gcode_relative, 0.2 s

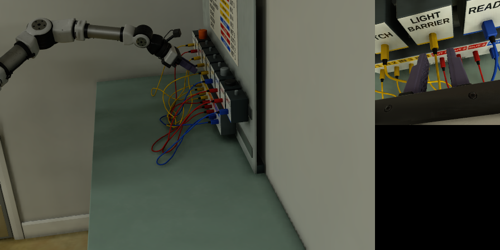R 1004 188 209, 78 0 -63, 0 -100 0, 28. Base. Camera 756 -1662 871, 10 90 -43, 99 -14 -6

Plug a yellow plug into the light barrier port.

G91 G1 X-33.6 Y-29.5 Z7.8 A0.1 B-6.1 C0.1 S67.7
